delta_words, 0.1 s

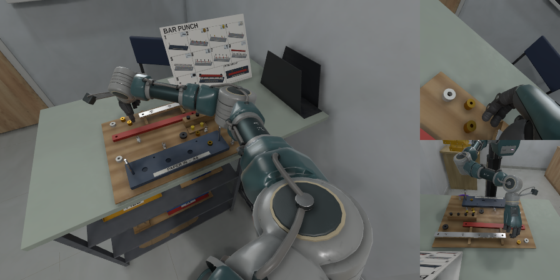R -311 490 544, -1 100 0, -50 0 86, 32, tips 15 23 124, 24 70 125, 6 70 125, -9 40 66, -22 39 59. Base. Camera 1347, 0 76 65, 100 0 0

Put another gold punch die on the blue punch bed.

R left 37 down 8 away 13 cw 5 close 1t500500500i500500500m500501500r500500500l500500500
